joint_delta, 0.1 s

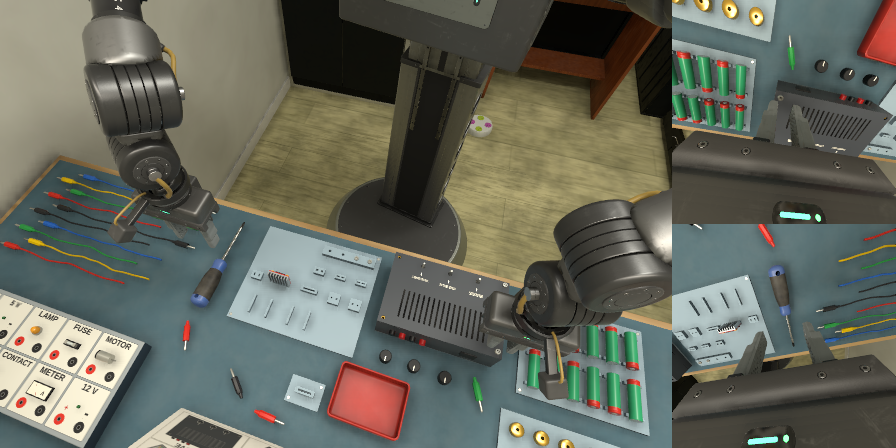R joints 101 14 -122 75 -64 18 -40, 614 -182 148, 0 0 -100, 20 -98 0, 52. L joints 101 41 -125 100 -61 4 -20, 515 336 110, 0 0 -100, 20 -98 0, 19. Torso joints 780. Base. Camera 777 200 719, -45 -28 -85, -50 86 -2

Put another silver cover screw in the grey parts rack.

R500500500499500501499500 L484501495482512494483500 B500500500
